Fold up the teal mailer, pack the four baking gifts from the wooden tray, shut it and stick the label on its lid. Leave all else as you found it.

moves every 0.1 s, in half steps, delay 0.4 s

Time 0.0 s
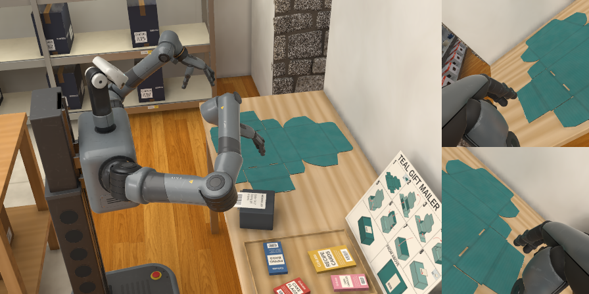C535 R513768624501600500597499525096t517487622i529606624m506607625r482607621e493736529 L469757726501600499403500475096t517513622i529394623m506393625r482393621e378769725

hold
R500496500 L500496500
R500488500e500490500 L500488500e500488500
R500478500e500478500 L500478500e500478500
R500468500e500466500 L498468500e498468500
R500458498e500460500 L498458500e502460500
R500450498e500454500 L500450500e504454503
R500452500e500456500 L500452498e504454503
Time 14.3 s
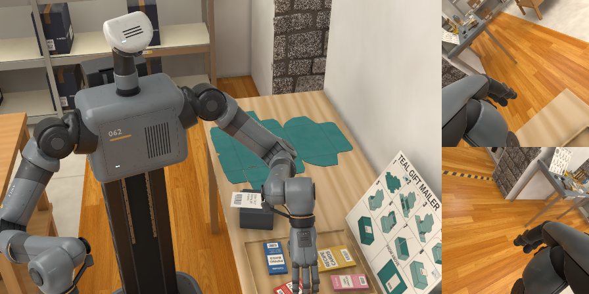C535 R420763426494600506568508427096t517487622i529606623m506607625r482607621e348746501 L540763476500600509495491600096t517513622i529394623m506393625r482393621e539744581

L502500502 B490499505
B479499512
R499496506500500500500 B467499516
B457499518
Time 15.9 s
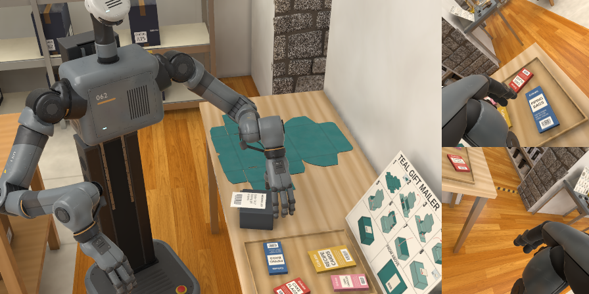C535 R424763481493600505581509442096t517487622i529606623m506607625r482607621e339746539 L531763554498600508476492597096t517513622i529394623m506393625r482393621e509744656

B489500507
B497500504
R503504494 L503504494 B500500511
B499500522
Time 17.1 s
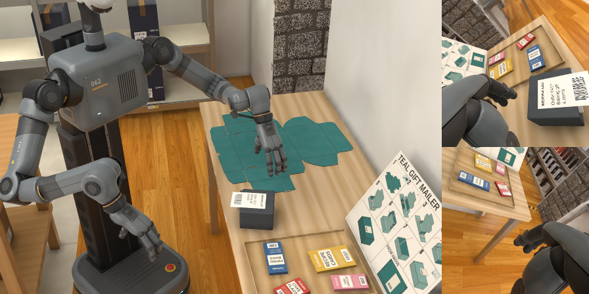C535 R440763508492600503591509460096t517487622i529606623m506607625r482607621e345746548 L530763602497600508456492590096t517513622i529394623m506393625r482393621e488744698

B491500579
R500500500 L500498500500498500500 B491500581
B491500583
B491500582
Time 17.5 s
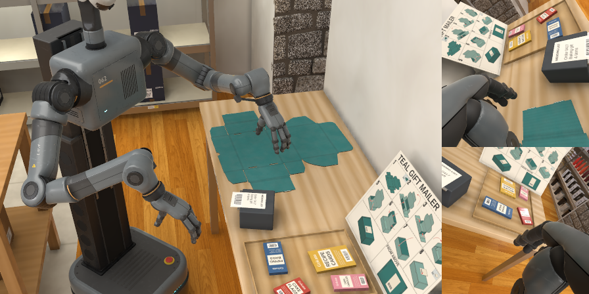C535 R465763524491600502597509479096t517487622i529606623m506607625r482607621e364746544 L534763634495600507439491579096t517513622i529394623m506393625r482393621e474744719

B491500580
B492500576
B492500572
B493500566
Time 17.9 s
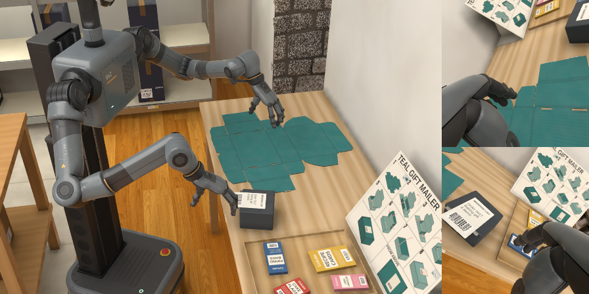C535 R490763550491600500600509503096t517487622i529606623m506607625r482607621e387746545 L531763673493600506422491561096t517513622i529394623m506393625r482393621e452744741

L498500498 B493500560
B494500552
R498500498 L500500498 B495500543
B496500535
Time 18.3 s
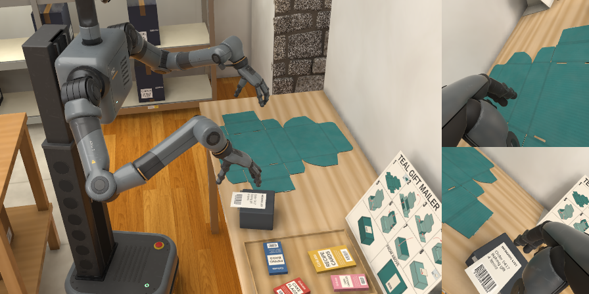C535 R508763579491600498596509525096t517487622i529606623m506607625r482607621e409746550 L519763708492600504410492542096t517513622i529394623m506393625r482393621e427744756

R501500496 B497500525
L500500498 B498500515
R501500496 L503500496500502500500 B500500506
hold
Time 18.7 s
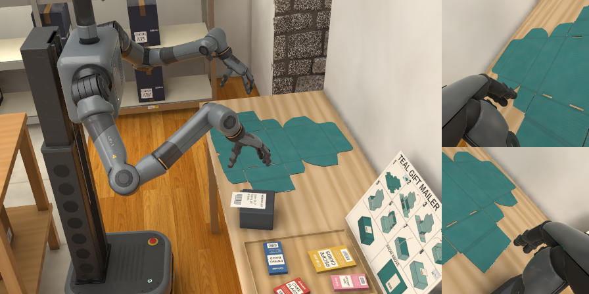C535 R516763601492600496591509541096t517487622i529606623m506607625r482607621e423746557 L506763731492600502404492527096t517513622i529394623m506393625r482393621e407744763

hold
hold
hold
hold
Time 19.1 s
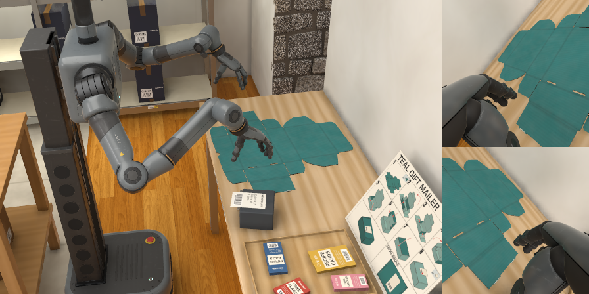C535 R518763609492600496589509545096t517487622i529606623m506607625r482607621e427746560 L501763738492600502403492522096t517513622i529394623m506393625r482393621e401744765

hold
hold
Lt505497501i500498499m500499500
Lt534477502i501491496m500492499r500497499
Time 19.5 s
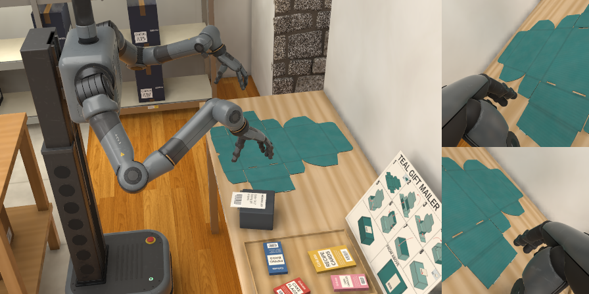C535 R518763608492600496589509545096t517487622i529606623m506607625r482607621e427746560 L502763737492600502403492523096t517513622i529394623m506393625r482393621e401744765

Lt557447490i503475486m500481496r499488495
Lt552421469i504467476m500467486r498476488
Lt514413455i503474478m500470484r497474484
Lt486436463m500480486r498477483
Lt478467481m500490491r499487488
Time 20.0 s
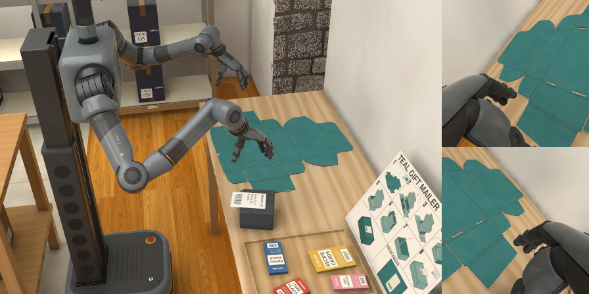C535 R518763608492600496589509545096t517487622i529606623m506607625r482607621e427746560 L502763737492600502403492523095t540500624i530389622m506388624r482391620e401744765

Lt487490496i500500499m500497497
Lt494502506i499507507m500524515r501509507
Lt492511513i498517515m500579515r505552520
Lt484517516i497522517m500603475r509595497
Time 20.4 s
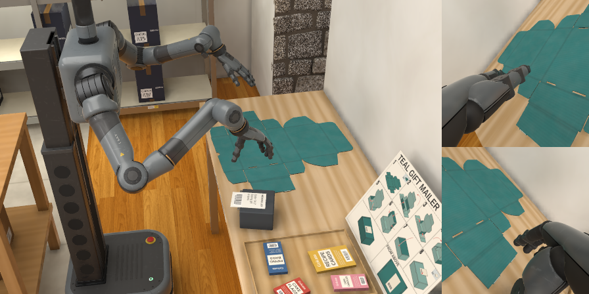C535 R518763608492600496589509545096t517487622i529606623m506607625r482607621e427746560 L502763737492600502403492523033t570405578i533358598m506353607r479359601e401744765

Lt478517511i497523515m500575446r507587455
Lt483512506r503547444
Lt490506501i499509505
Lt496504501m500500493
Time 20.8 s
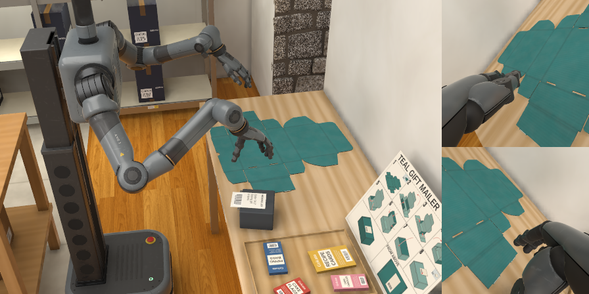C535 R518763608492600496589509545096t517487622i529606623m506607625r482607621e427746560 L502763737492600502403492523000t554410588i531374611m506433617r484417619e401744765

Lt498501500m500499495r500500494
Rt505503501i500502499 Lt499501501m500499496r500499495
Rt534523502i501509496m500508499r500503499
Rt557553490i503525486m500520496r499512495 Lm500500499
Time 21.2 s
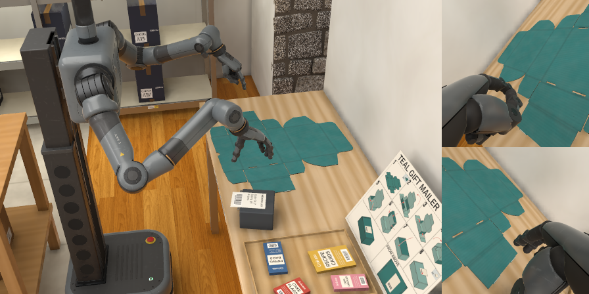C535 R518763608492600496589509545096t517487622i529606623m506607625r482607621e427746560 L502763737492600502403492523000t537421594i530389620m506461570r487463565e401744765

Rt552579469i504533476m500534486r498524488
Rt514587455i503526478m500530484r497526484
Rt486564463m500519487r498523483
Rt478533481m500510491r499513488
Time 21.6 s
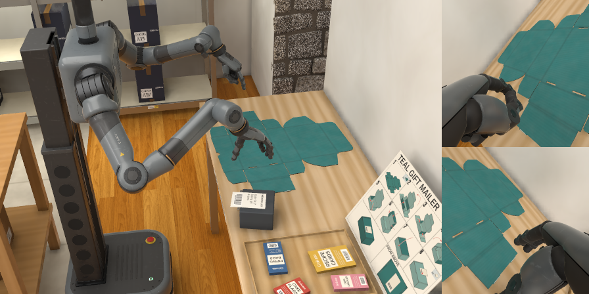C535 R518763608492600496589509545095t540500624i530611622m506612624r482609620e427746560 L502763737492600502403492523000t535423594i529390621m506460565r487463559e401744765

Rt488510496i500500499m500504496
Rt494498506i499493508m500477514r501494505
Rt492489513i498483515m500421516r505447522
Rt484484516i497478517m500397476r509404499
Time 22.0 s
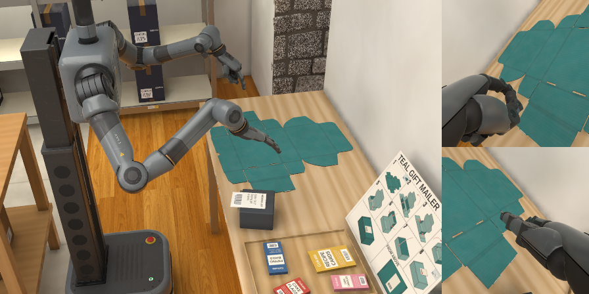C535 R518763608492600496589509545033t570595578i533642598m506647607r479641601e427746560 L502763737492600502403492523000t535423595i529390621m506460565r487463559e401744765

Rt478483511i498479514m500425442r507411457
Rt483488506i498486508r503452444
Rt490495500i499492504
Rt497496502i499495502m500500494r500499489
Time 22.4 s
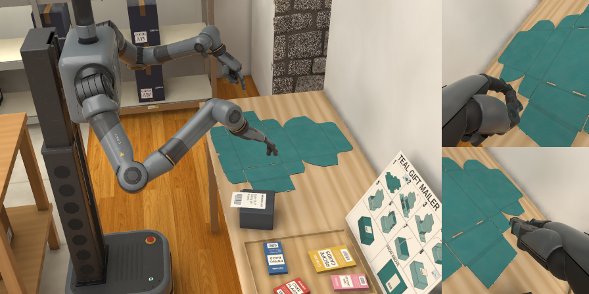C535 R518763608492600496589509545001t557593586i532630609m506592625r482607619e427746560 L502763737492600502403492523000t535423595i529390621m506460565r487463559e401744765

Rt498498501r500501494
R510506502 L508508502
R529516508500498502500r500501497 L523520506500496502500
R554530516497494504500 L542538512501492506500
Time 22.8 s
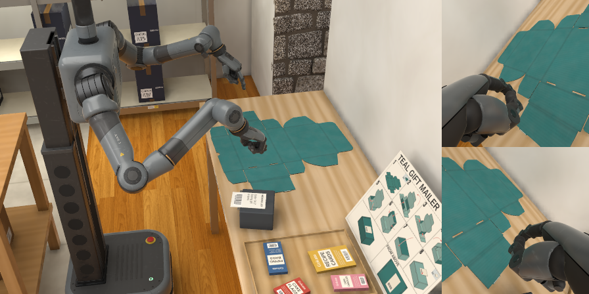C535 R518763608492600496589509545000t537580593i530612620m506540566r487536564e427746560 L502763737492600502403492523000t535423595i529390621m506460565r487463559e401744765

R577544523497492506500 L563556520502490509500
R591552526497492506500 L571568522502490509500
R595554526497492506500 L568572519500490508500
R587556525497492504500 L550572514501492504500
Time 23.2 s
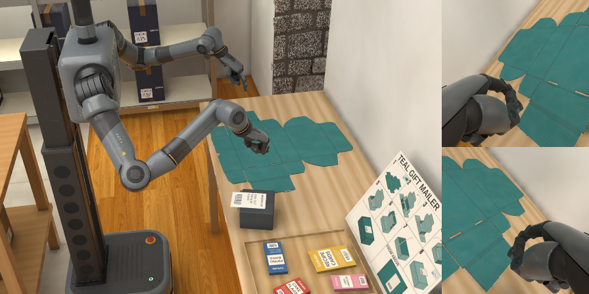C535 R522765609491600495588510546000t536578595i530610620m506540565r487538560e429746561 L505766738491600502403490521000t535423595i529390621m506460565r487463559e403744764

R573562522498494502500 L529570510502494500500
R550562516498496500500 L511554504
R523556508 L502526500
R506540501 L498508500
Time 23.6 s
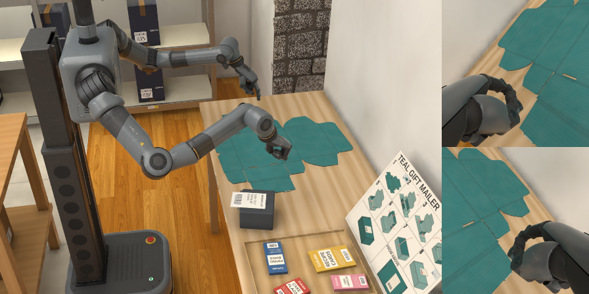C535 R541777615486599492584516552000t536578595i530610620m506540565r487538559e444742571 L520781742483599502402483514000t535423595i529390621m506460565r487463559e415744759

R500518498 L498500500500500500500
R500504500500500500500
hold
hold
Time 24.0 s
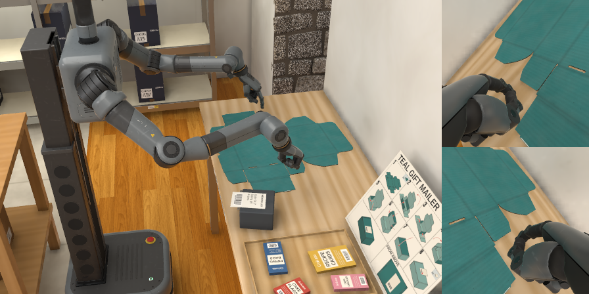C535 R550789618485598491583518554000t536578595i530610620m506540565r487538559e453739581 L522790743483598502402483512000t535423595i529390621m506460565r487463559e418745756

R498520500 L496518497
R498542500 L493536495
R498554500 L493548495
R500552500 L496546497
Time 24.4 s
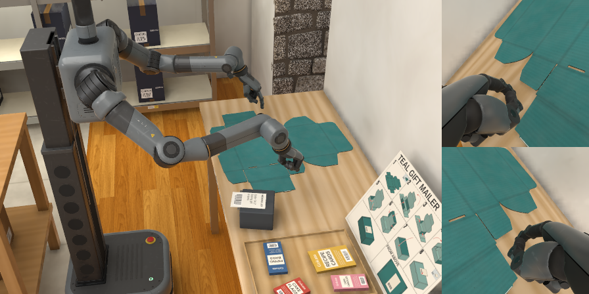C535 R550790618485598491583517554000t536578595i530610620m506540565r487538559e453739582 L522790743483598502402483512000t535423595i529390621m506460565r487463559e418745756

R500540500 L498532500
R500522500 L498518500
R496516497 L500510500
hold
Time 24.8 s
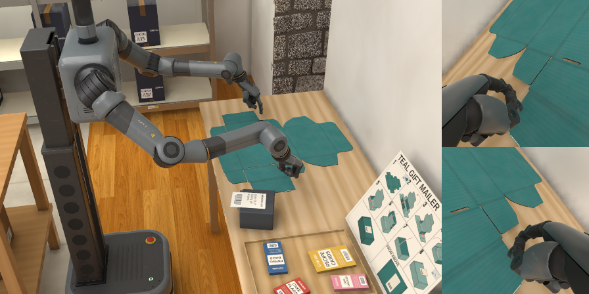C535 R550799617485598491583518554000t536578595i530610620m506540565r487538559e452741584 L521798742482598502402482512000t535423595i529390621m506460565r487463559e417747754

hold
hold
R490510498 L490506498
R478508496 L478504496
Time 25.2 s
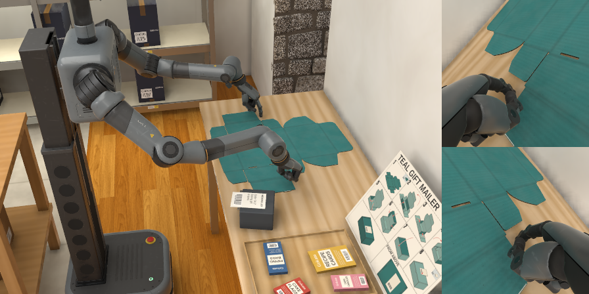C535 R550802617487599492583515554000t536578595i530611620m506540565r487538559e452742585 L521800742484599502402484512000t535423595i530390621m506460565r487463559e416748753

R454504493i500498501 L458502494502502502500i500501500
R432502493497500504500 L438502494
R420502491i499495502 L426502494i500503501
R418502492497502504500i499494503 L426502492499502504500i500504501
